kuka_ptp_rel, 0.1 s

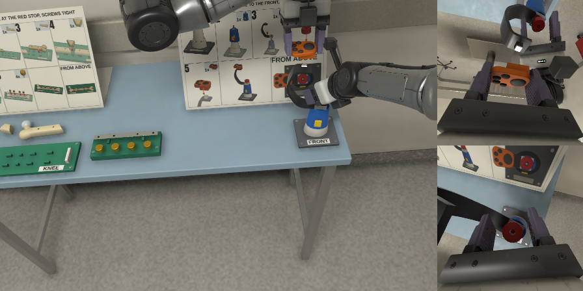R joints -43 1 -15 96 7 -16 -24, 143 -97 947, 58 29 -76, 44 -90 0, 54. L joints 8 10 -72 110 31 -107 82, 135 -41 1099, -34 -1 -94, 3 -100 0, 55. Torso joints 730. Camera -539 96 1637, 61 7 -79, 1 -100 -8

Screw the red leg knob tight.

R: PTP_REL {A1 3.68, A2 6.78, A3 -6.46, A4 0.37, A5 3.48, A6 -1.56, A7 -1.37}
L: GRIP(44.8)
